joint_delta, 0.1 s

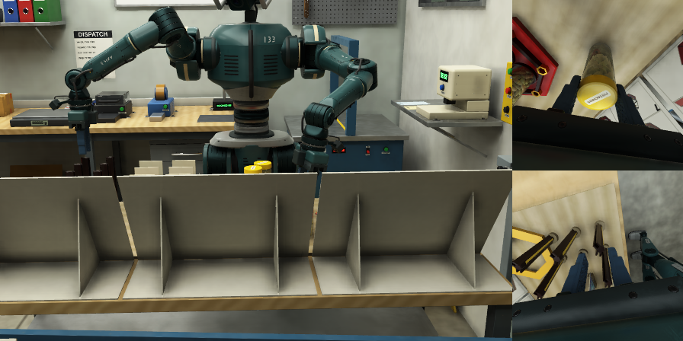R joints 111 -1 118 103 74 60 -2, 357 -503 200, 1 0 -100, -100 1 -1, 32. L joints 81 22 -98 57 -84 67 -38, 600 131 129, 6 -19 -98, 95 30 0, 50. Torso joints 498. Base. Camera 2002 -12 597, -96 1 -28, 2 100 -1

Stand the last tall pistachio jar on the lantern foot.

R500500500500500500499500 L531515508532506526517490 B500500500
